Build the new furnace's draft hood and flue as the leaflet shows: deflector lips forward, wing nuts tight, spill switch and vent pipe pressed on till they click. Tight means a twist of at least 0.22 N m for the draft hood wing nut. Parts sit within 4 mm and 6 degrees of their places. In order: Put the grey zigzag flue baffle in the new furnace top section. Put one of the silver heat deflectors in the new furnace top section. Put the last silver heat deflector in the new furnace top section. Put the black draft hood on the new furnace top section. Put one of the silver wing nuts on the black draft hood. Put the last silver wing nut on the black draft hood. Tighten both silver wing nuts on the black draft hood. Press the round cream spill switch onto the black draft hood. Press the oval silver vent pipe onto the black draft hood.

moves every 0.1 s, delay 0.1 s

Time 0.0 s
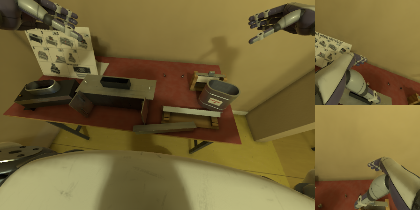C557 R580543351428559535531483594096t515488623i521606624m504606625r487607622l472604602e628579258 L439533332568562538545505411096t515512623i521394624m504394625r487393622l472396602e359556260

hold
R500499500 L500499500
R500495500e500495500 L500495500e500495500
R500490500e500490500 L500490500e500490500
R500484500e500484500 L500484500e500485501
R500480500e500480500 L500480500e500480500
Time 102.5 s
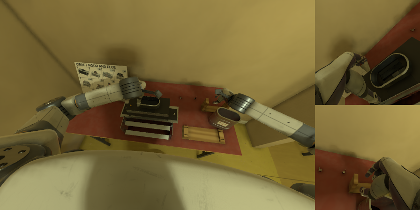C557 R589641347486596524550486585017t515523625i515566625m506543574r490540566l479539559e632577245 L471621338486599506486504401096t515513623i521394624m504394626r488393622l472396603e397594298

R464537534497520505500t501514496i503482495m500500497r500500498l500500498 L440492506504502491500
R465537533498519505500t500505499i500495499m500500499r500500499l500501500 L441493506505502490500e438447442
R464537533498518505500t501516496i502488496m500500498r500500498l500500499e450533542 L441492507505503490500
R464536534499517504500t500497501i499506502m500500501r500500501l500500501 L440492507505502489500
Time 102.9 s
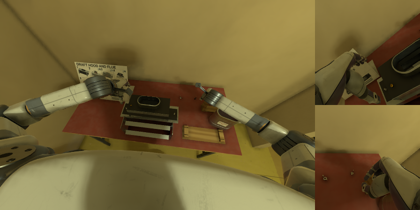C557 R573656362486596525573493568000t516534622i517555623m506543573r490540565l479539559e612599267 L445617341500599513483512402096t515512623i521394624m504394626r488393622l472396602e366573272

R465535534499516504500t499495502i498510502m500500501 L440492507505502489500
R467534532499514504500i498512503m500500502 L439493507504501490500
R470532529500512503500 L441493507504501491500
R474527525500510502500 L445493506504501491500
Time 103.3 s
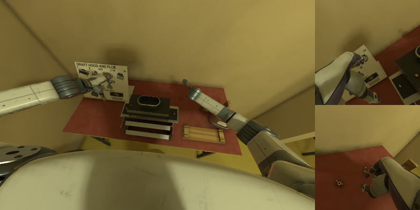C557 R562668374486595526584498554009t515530624i515563625m506544574r490540566l479539559e595605278 L425615344511598518483519403096t515512623i521394624m504394626r488393622l472396602e359553257

R479522519500507502500 L450493505503501492500
R488513512 L456494505503501494500
L466495505502500496500
R501500501501501500500 L480497503
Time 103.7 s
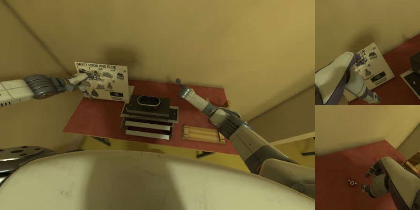C557 R555675380486595527588500547010t515529624i515564625m506544575r490540566l479539559e579608285 L407612346521595522484525405096t515512623i521394624m504394626r488393622l472395602e359536248

R501500500
R500500500500500500500
hold
hold
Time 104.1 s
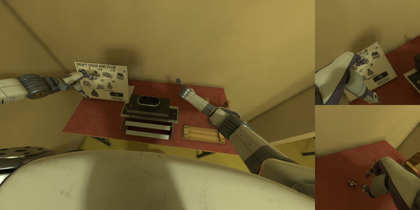C557 R554675380486595527589500547010t515529624i515564625m506544575r490540566l479539559e578608285 L403612347522595522485526405096t515512623i521394624m504394626r488393622l472395602e359532248

hold
L500500500
hold
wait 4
R498511505
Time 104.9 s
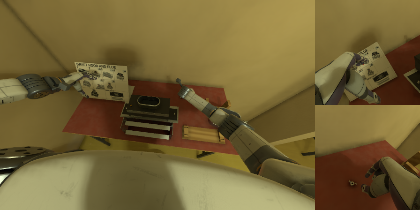C557 R554675380486595527588500547010t515529624i515564625m506544575r490540566l479539559e579608285 L403612347522595522485526405096t515512623i521394624m504394626r488393622l472395602e359532248

R495522509
R493529511
R494529510
R496525507
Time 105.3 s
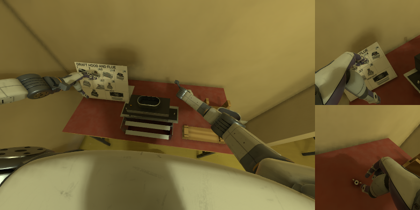C557 R553683384486595527588500547010t515529624i515564625m506544575r490540566l479539559e571608287 L403612347521595522485526405096t515512623i521394624m504394626r488393622l472395602e359532248

R497519503
R499510501
hold
hold
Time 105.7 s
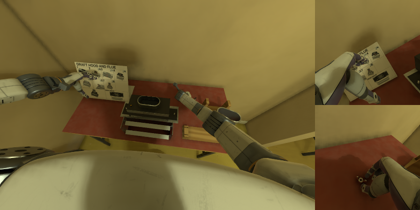C557 R552690385486595527588500547010t515529624i515564625m506544575r490540566l479539559e562608290 L403612347521595522485526405096t515512623i521394624m504394626r488393622l472395602e359532248

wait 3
Rt500505500i500496500
hold
Rt500505500
Rt500505500i500496500
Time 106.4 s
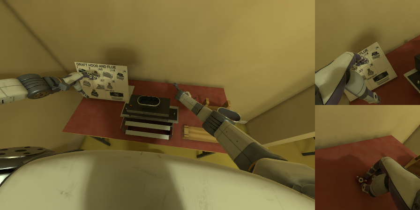C557 R552690385486595527588500547004t515533624i516561625m506544575r490540566l479539559e562608290 L403612347522595522485526405096t515512623i521394624m504394626r488393622l472395602e359532248

Rt500504500i500496500
Rt500504500i500496500
Rt500505500i500496500
Rt500505500i500496500
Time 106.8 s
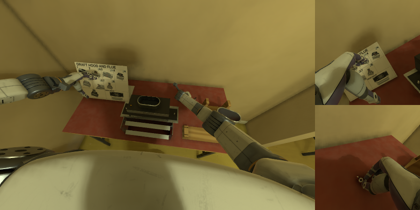C557 R552690385486595527588500547000t515537624i516557625m506544575r490540566l479539559e562608290 L403612347522595522485526405096t515512623i521394624m504394626r488393622l472395602e359532248

Rt500505500i501495500
Rt500503499i500497499
Rt501508497i501493497m500500498r500500499l500500499
Rt501512495i502489495m500500497r500500497l501500497
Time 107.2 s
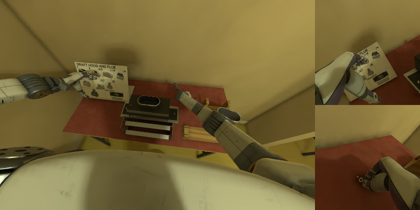C557 R552690385486595527588500547000t515540625i516555626m506544575r490540566l479539559e562608290 L403612347522595522485526405096t515512623i521394624m504394626r488393622l472395602e359532248

Rt501513495i502488495m500500497
Rt501513495i502487495m500500497r500500497
Rm500500497r500500497l501500498
Rm500500497l500500498
